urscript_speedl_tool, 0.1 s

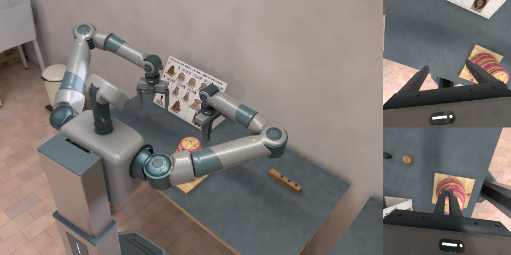R 113 1180 1237, 1 100 0, -66 1 -75, 11. L -143 1162 1424, 0 100 0, 98 0 -21, 120. Base. Camera 1410, 3 67 74, 100 -4 0

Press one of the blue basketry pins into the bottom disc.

speedl(in_tool([-0.068, 0.056, 0.012, 0.00, 0.00, 0.00]), a=5) # right
rq_move(255) # right
speedl(in_tool([0.000, 0.000, 0.000, 0.00, 0.00, 0.00]), a=5) # left
rq_move(17) # left
set_base([0.000, 0.000, 0.00])
